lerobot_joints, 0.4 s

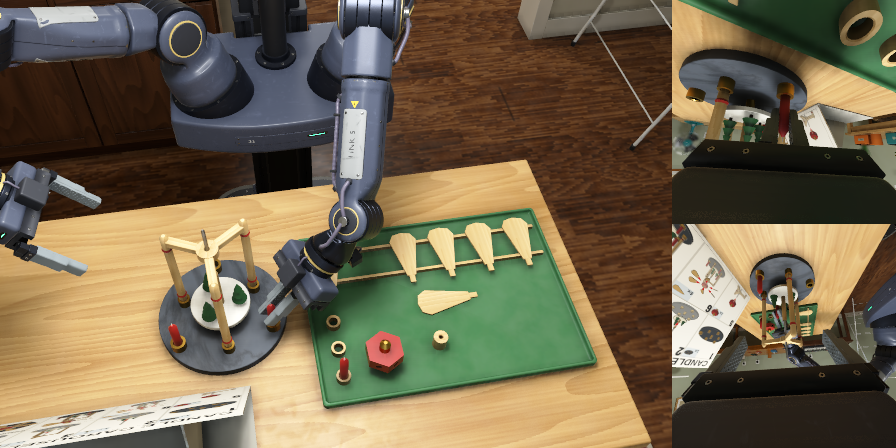R joints 56 50 75 59 -24 93 -80, 537 -333 257, 9 70 -70, -99 12 -1, 110. L joints -28 62 -23 78 -112 -40 73, 601 -84 63, 23 -67 -71, 94 33 -1, 13. Torso joints 530. Base. Camera 1182 -77 1082, -59 10 -80, 16 99 1
{"right_j1.pos": 55.7, "right_j2.pos": 50.0, "right_j3.pos": 75.0, "right_j4.pos": 58.9, "right_j5.pos": -23.9, "right_j6.pos": 92.7, "right_j7.pos": -80.3, "right_grip.pos": 100, "left_j1.pos": -27.9, "left_j2.pos": 62.0, "left_j3.pos": -23.3, "left_j4.pos": 77.9, "left_j5.pos": -111.9, "left_j6.pos": -40.3, "left_j7.pos": 73.4, "left_grip.pos": 12, "t1.pos": 529.9, "forward.pos": 0.0, "left.pos": 0.0, "turn_left.pos": 0.0}

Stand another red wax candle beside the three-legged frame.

{"right_j1.pos": 55.8, "right_j2.pos": 50.0, "right_j3.pos": 75.1, "right_j4.pos": 58.9, "right_j5.pos": -23.9, "right_j6.pos": 92.7, "right_j7.pos": -80.3, "right_grip.pos": 100, "left_j1.pos": -27.9, "left_j2.pos": 62.1, "left_j3.pos": -23.2, "left_j4.pos": 77.9, "left_j5.pos": -111.7, "left_j6.pos": -39.9, "left_j7.pos": 72.9, "left_grip.pos": 25, "t1.pos": 529.9, "forward.pos": 0.0, "left.pos": 0.0, "turn_left.pos": 0.0}
